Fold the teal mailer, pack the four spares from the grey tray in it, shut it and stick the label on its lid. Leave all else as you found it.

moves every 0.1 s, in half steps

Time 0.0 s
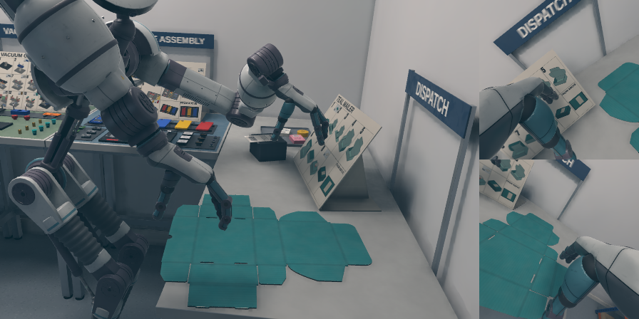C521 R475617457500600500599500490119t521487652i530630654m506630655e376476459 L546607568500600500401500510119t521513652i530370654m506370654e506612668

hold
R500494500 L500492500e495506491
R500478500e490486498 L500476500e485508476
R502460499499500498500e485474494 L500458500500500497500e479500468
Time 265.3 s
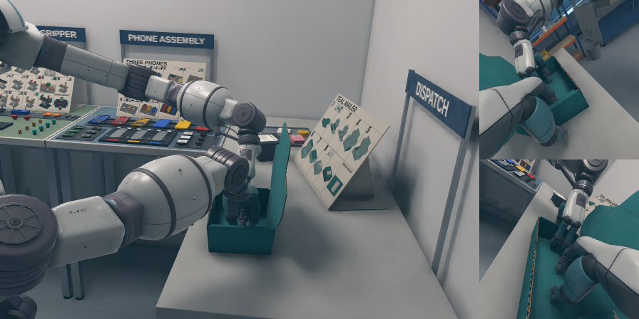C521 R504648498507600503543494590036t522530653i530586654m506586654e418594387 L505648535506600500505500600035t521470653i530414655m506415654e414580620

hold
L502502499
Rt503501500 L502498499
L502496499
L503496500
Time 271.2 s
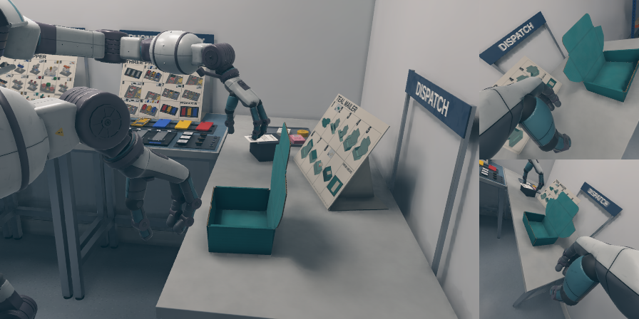C521 R464604419500600500579500562036t521530653i530586654m506586654e361554328 L505608583500600499414500551071t521488653i529397655m506396655e384555653

R451500405500520500500
R450500407501520502500
R450502407501520502500
R450504404498520501500
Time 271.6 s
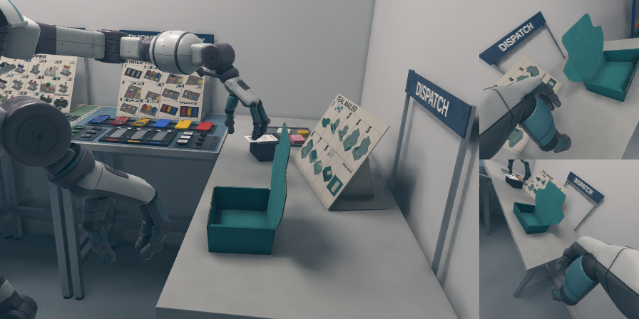C521 R453604399500600500587499549036t521530653i530586654m506586654e339537323 L505608583500600499414500551071t521488653i529397655m506396655e384555653

R450504401498520501500e409418499
R450504401500520500500e413424507
R449502402500520500500e414428511
R451504411501518502500
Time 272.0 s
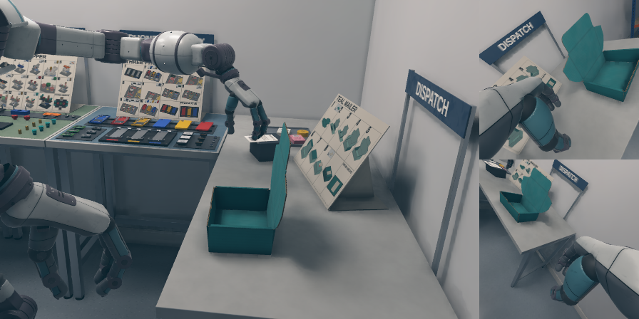C521 R444604380500600500593500537036t521530653i530586654m506586654e320519324 L505608583500600499414500551071t521488653i529397655m506396655e384555653

R470502444500512500500
R491504479
R502502499 L503504500
hold
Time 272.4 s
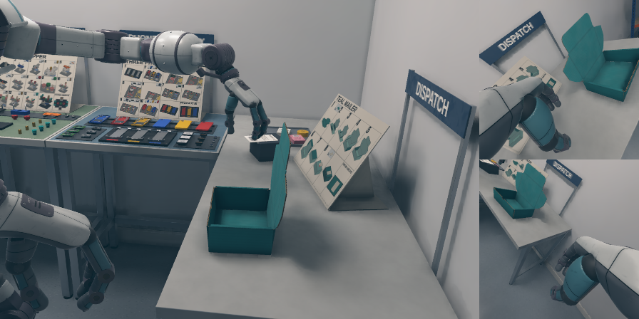C521 R440604373501600500595499532036t521530653i530586654m506586654e314514326 L505608583500600499414500551071t521488653i529397655m506396655e384555653

hold
hold
R498500501 L497498500
R500500503 L496496498
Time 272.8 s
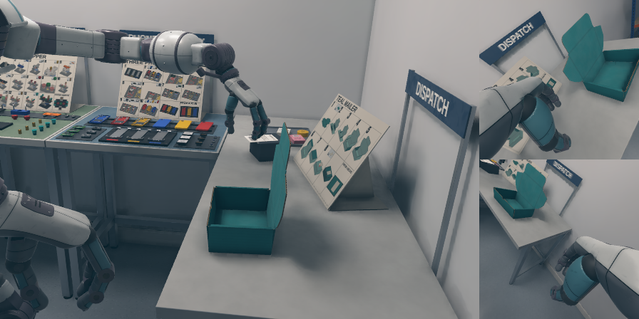C521 R440604373500600500595500533036t521530653i530586654m506586654e314514326 L505608583500600499414500551071t521488653i529397655m506396655e384555653

hold
hold
hold
L498500501
B501503500
